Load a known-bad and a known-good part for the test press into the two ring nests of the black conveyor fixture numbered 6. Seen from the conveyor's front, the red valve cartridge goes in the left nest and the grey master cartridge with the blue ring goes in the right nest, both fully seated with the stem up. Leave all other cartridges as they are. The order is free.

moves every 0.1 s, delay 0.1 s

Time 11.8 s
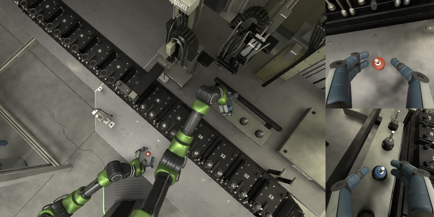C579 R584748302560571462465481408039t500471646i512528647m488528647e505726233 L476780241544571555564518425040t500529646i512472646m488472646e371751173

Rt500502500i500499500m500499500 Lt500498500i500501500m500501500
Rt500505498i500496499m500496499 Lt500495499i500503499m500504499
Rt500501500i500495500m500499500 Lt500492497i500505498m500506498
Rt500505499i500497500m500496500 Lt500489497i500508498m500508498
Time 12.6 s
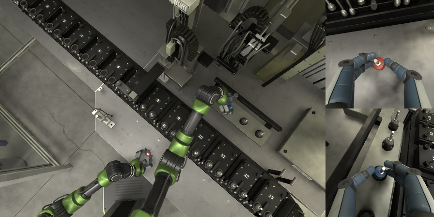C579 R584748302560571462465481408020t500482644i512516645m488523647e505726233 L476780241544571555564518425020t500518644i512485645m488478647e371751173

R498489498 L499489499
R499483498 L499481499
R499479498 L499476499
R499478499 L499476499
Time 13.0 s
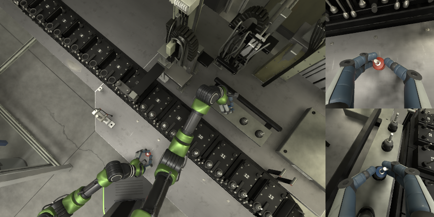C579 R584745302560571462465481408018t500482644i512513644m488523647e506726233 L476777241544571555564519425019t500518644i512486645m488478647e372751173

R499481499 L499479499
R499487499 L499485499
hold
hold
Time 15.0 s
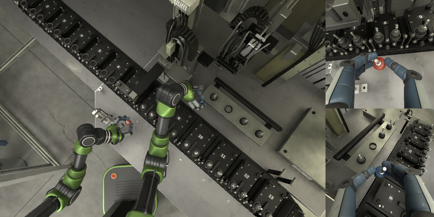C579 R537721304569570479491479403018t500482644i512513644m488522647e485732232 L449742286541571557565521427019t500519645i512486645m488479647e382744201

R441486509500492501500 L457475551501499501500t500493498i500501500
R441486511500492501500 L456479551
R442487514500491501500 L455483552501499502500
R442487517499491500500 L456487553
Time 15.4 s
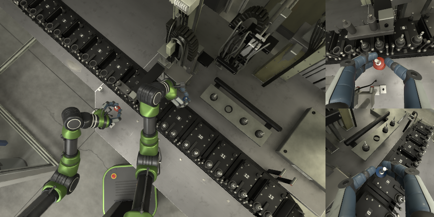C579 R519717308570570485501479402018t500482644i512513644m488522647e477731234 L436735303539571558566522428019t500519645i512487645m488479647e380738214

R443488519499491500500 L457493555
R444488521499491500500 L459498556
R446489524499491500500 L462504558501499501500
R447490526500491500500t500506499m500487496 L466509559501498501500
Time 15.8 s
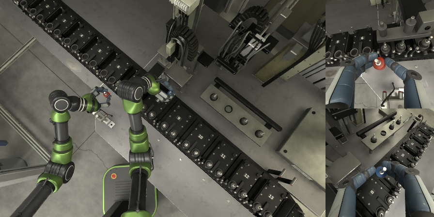C579 R501714315571570492511477403018t500482644i512513644m488522647e469728238 L422734321539571558566523428019t500519645i512487645m488479647e376731226

R448491528500491500500 L471515560501497501500
R449492529500490500500 L477520559501497502500
R452493528500491500500 L484523556501496502500
R458495525500492500500 L490523551501495501500
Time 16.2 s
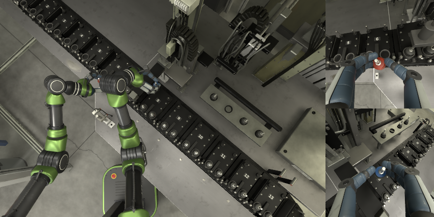C579 R484711325572569499520477405019t500481645i512513644m488522647e461722243 L414740341536572560567524430019t500519645i512487645m488479647e373721237

R467496520500493500500 L495520541501494501500
R476498514 L498515529501495501500
R486498508500497501500 L500508517
L501503507
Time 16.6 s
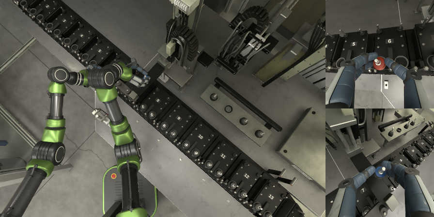C579 R475711331572569503526477406019t500481645i512513644m488522647e457719245 L412746352532572562571525434019t500519645i512487645m488479647e373713244

L501500501501499500500
L501499499
hold
hold
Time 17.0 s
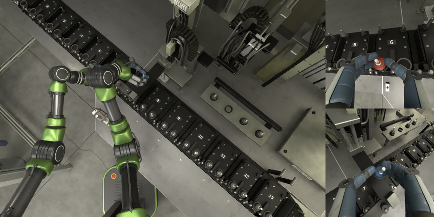C579 R474711331572570503527477406019t500481645i512513644m488522647e457718245 L412746353532571562571526435019t500519645i512487645m488479647e373713244

Lm500512496
hold
hold
R501500498 L501499498
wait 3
L501501499
L501503499
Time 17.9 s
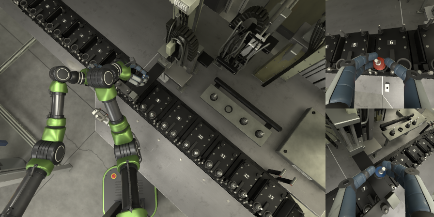C579 R475711331572570503527477406019t500481645i512513644m488522647e457719245 L413746353532571562571526435019t500519645i512487645m488479647e373713244

L501505500499500499500
L501507500
L501508500
L501510499
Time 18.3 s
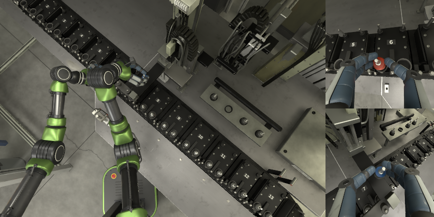C579 R475711331572570503527477406019t500481645i512513644m488522647e457719245 L413748354532572562571525434019t500519645i512487645m488479647e373712245

L500511499
L500511498
L500509498
L500507498
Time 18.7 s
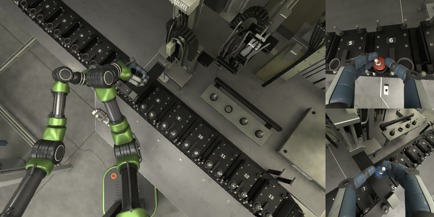C579 R475711331572570503527477406019t500481645i512513644m488522647e457719245 L413752354532572562571524434019t500519645i512487645m488479647e374712244

hold
hold
hold
hold
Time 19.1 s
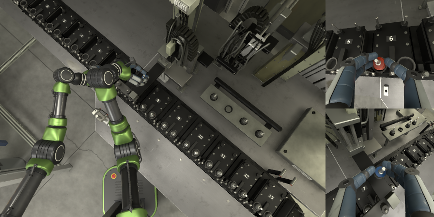C579 R475711331572570503527477406019t500481645i512513644m488522647e457719245 L414753354532572562571524434019t500519645i512487645m488479647e374713244

Lt500497499m500506498
R499499499 Lt500501500m500501500
R495499503500498500500 L500496498t500502500i500498500m500499500
R489500507500497500500 L499494498t500503500i500497500m500497500
R480502514500495500500 L497488494t500504500i500495500m500496500
R472504520500493500500 L494481490t500499500i500499500m500500499
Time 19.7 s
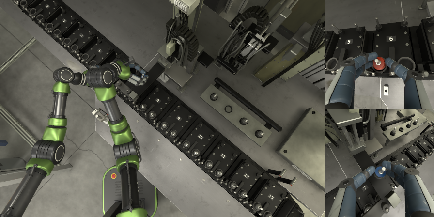C579 R473711333571570504528477407019t500481645i512513644m488522647e456718246 L413752354532572562571524434023t500521645i512486645m488476647e373713244

R464504525500491500500 L488470485t500508500i500488501m500493500
R458505528500490500500 L480461482t500512501i500484502m500490500
R455506529501490500500 L466461487i500484502m500491500
R453509528501489500500 L453465495t500503500i500494501m500499500
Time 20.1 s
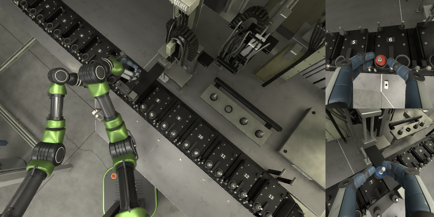C579 R461713341571570510537476410019t500481645i512513644m488522647e451712248 L409743350532572562571525434041t500530645i512474646m488469647e371717241

R452512526501489501500 L444474505t500507500i500491500m500494500
R452516523500489501500 L439480512t500514500i500485500m500487500
R453522518500489501500 L437484515t500519500i500481500m500482500
R455527513500489501500 L436485516i500485500
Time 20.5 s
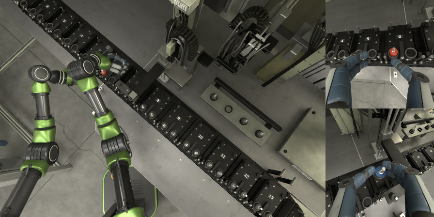C579 R446717350569570519547476415019t500481645i512513644m488522647e445707250 L392735351532572562571524434062t500540646i512461647m488461647e362712245

R458533505500489501500 L439486515
R463537498501489501500 L444487513
R468542490501490500500 L456489510
R474545484500490500500 L468492507
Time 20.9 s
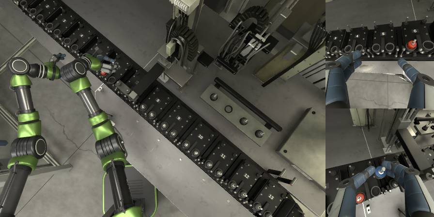C579 R432728352566570526557477421019t500481645i512513644m488522647e441709247 L372731356533572562571524434084t500551646i512450647m488450647e353704249

R480542481500491500500 L482494503
R486538481500492501500
R491529483500494501500 L498498499
R495521487500495501500
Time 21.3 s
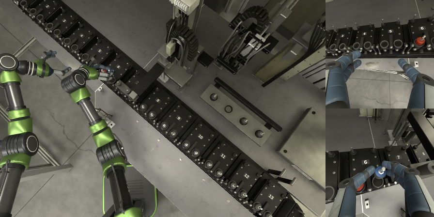C579 R425742347563570533564477427019t500481645i512513644m488522647e441718240 L366730358533572562571524434084t500551645i512450647m488450647e350701251

R497512491
R499506495
hold
hold
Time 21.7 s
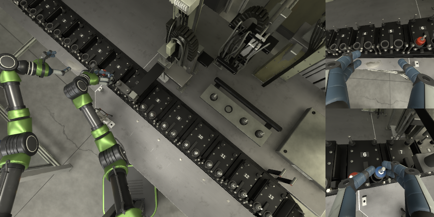C579 R424746344562571535567477429019t500481645i512513644m488522647e442720237 L365730358532572562571524434084t500551645i512450647m488450647e350701251

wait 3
L502499498
R502499499
L502499498
hold
hold
R500504498500501500500
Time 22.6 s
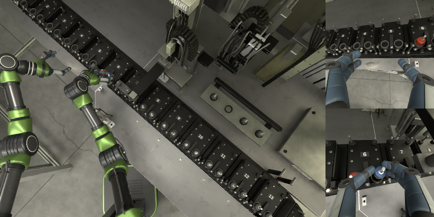C579 R424746344562571535567477429019t500481645i512513644m488522647e442721237 L366730358532572562571524434084t500551645i512450647m488450647e350701251

R499510498
R499513498
R499513499
R500512499
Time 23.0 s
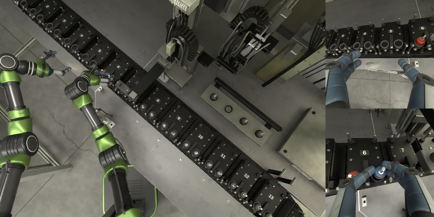C579 R424750344562571534566477428019t500481645i512513644m488522647e442721237 L366730358532572562571524434084t500551645i512450647m488450647e350701251

R501511499500500501500
R501510498
R501508498
hold
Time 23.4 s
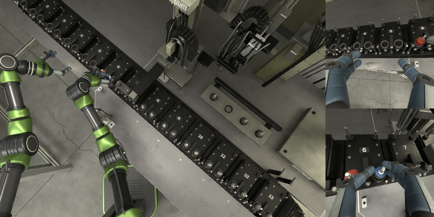C579 R424753344562571534566477428019t500481645i512513644m488522647e442721237 L366730358532572562571524434084t500551645i512450647m488450647e350701251

hold
hold
hold
Rt500504499m500494498
R502498499t500499500m500499500
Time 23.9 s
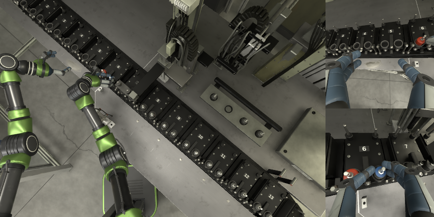C579 R424754344561571534566477428019t500481646i512513644m488522647e442721237 L366730358532572562571524434084t500551645i512450647m488450647e350701251

R502496499t500498500i500502500m500502500
R501493499t500497500i500503500m500503500
R497488496t500497500i500505500m500504500
R492481493t500499500i500502500m500500499
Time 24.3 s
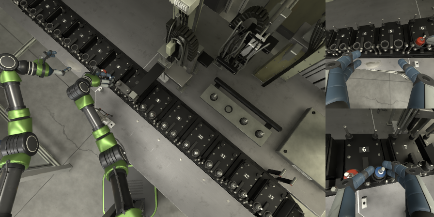C579 R423752344561571534566477428024t500478646i512515644m488524647e442721237 L366730358532572562571524434084t500551645i512450647m488450647e350701251

R486470489t500492500i500511502m500507500
R481458486t500495500i500508502m500504500
R478449482t500488500i500516502m500512501
R477444479t500483500i500520501m500518500
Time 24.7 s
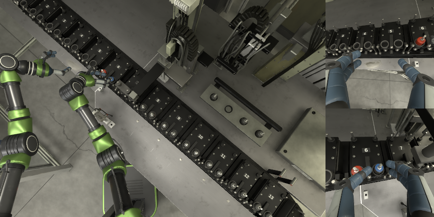C579 R418741340561571534566477429039t500472646i512525646m488530647e439719237 L366730358532572562571524434084t500551645i512450647m488450647e350701251

R479445478t500477500i500525500m500523500
R482448479i500520500m500516500
R486457482m500508499
R491468487
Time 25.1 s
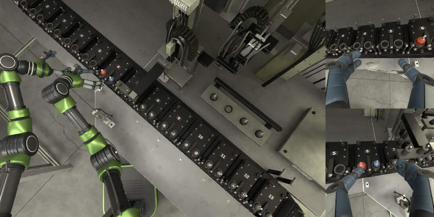C579 R411725334561571534566477429082t500450646i512549647m488550647e434716237 L366730358532572562571524434084t500551645i512450647m488450647e350701251

R495481491
hold
hold
hold
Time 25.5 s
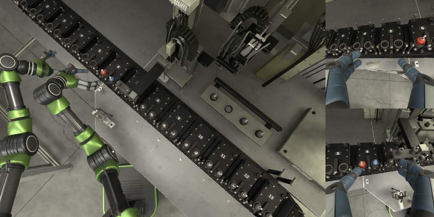C579 R410720332561571534566477429084t500449646i512550647m488550646e432715237 L366730358532572562571524434084t500551645i512450647m488450647e350701251

hold
hold
hold
hold
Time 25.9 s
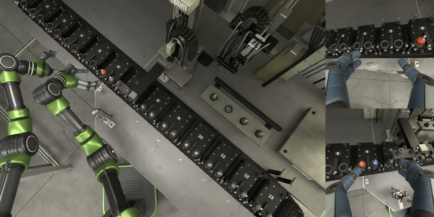C579 R410720332562571534566477429084t500449646i512550647m488550646e432715237 L366730358532572562571524434084t500551645i512450647m488450647e350701251

hold
hold
hold
hold
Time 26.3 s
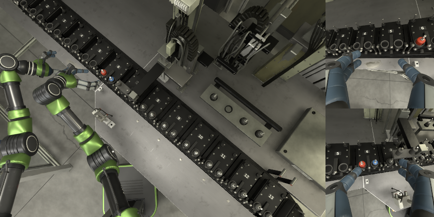C579 R410720332562571534566477429084t500449646i512550647m488550646e432715237 L366730358532572562571524434084t500551645i512450647m488450647e350701251

done
